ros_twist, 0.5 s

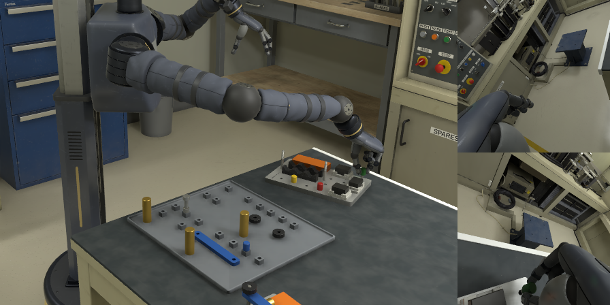R 726 -203 49, 0 0 -100, 98 21 0, 4, tips 16 32 124, 17 58 125, 7 45 62, -11 43 56, -22 42 51. L 423 293 256, 0 0 -100, -100 0 0, 96, tips 15 12 123, 21 -106 124, 4 -106 125, -12 -107 122, -28 -104 102. Base. Camera 275 -1794 802, 4 91 -41, 100 -3 3

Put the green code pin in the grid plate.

right_twist: {linear: {x: 0.001, y: -0.002, z: -0.024}, angular: {x: -0.03, y: 0.00, z: -0.01}}
right_gripper: {position: 0.000}
right_thumb: {thumb_x: 0.003, thumb_y: 0.000, thumb_z: -0.002}
right_index: {index_x: 0.000, index_y: 0.000, index_z: 0.000}
right_middle: {middle_x: 0.000, middle_y: 0.000, middle_z: 0.000}
right_ring: {ring_x: 0.000, ring_y: 0.000, ring_z: 0.000}
right_little: {little_x: 0.000, little_y: 0.000, little_z: 0.000}
left_twist: {linear: {x: 0.000, y: 0.000, z: 0.000}, angular: {x: 0.00, y: 0.00, z: 0.00}}
left_gripper: {position: 0.096}
left_thumb: {thumb_x: 0.000, thumb_y: 0.000, thumb_z: 0.000}
left_index: {index_x: 0.000, index_y: 0.000, index_z: 0.000}
left_middle: {middle_x: 0.000, middle_y: 0.000, middle_z: 0.000}
left_ring: {ring_x: 0.000, ring_y: 0.000, ring_z: 0.000}
left_little: {little_x: 0.000, little_y: 0.000, little_z: 0.000}
cmd_vel: {linear: {x: 0.000, y: 0.000}, angular: {z: 0.000}}
